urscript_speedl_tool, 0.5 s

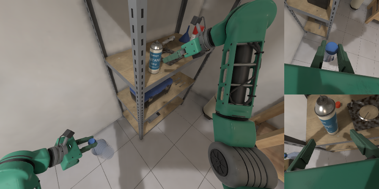R 150 231 440, -51 67 54, 73 0 69, 104. L -236 509 127, 50 71 50, 70 0 -71, 30. Base. Head 0 50. Camera 1043, 0 77 64, 100 0 0

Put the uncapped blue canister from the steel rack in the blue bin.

speedl(in_tool([0.022, -0.002, 0.029, 0.00, 0.00, 0.00]), a=5) # right
rq_move(0) # right
speedl(in_tool([0.000, 0.000, 0.000, 0.00, 0.00, 0.00]), a=5) # left
rq_move(205) # left
set_base([0.000, 0.000, 0.000])
set_head([0.00, 0.00])
